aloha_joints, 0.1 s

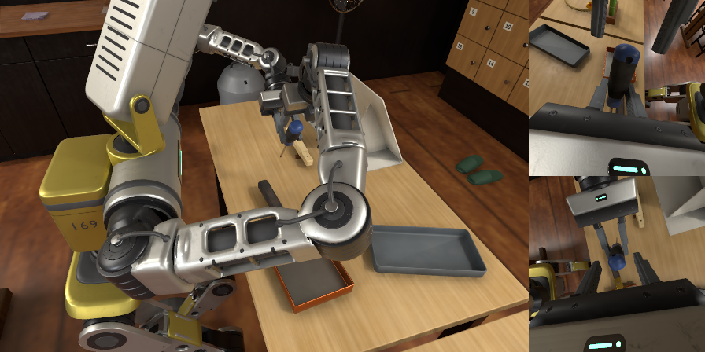R joints 108 15 -76 90 -64 78 -14, 379 94 307, -5 52 -85, 100 8 0, 58. L joints -48 111 54 121 -32 47 -57, 373 127 234, 7 -82 -57, -100 -9 0, 31. Torso joints 300. Base. Camera 177 -550 732, 14 73 -67, 98 -18 1
[-0.830, 1.939, 0.939, 2.111, -0.559, 0.822, -0.994, 0.28, 1.889, 0.258, -1.321, 1.576, -1.111, 1.356, -0.238, 0.53, 0.300, 0.000, 0.000, 0.000]

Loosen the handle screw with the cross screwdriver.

[-0.829, 1.939, 0.940, 2.111, -0.559, 0.823, -0.994, 0.19, 1.866, 0.233, -1.344, 1.586, -1.142, 1.318, -0.223, 0.49, 0.300, 0.000, 0.000, 0.000]
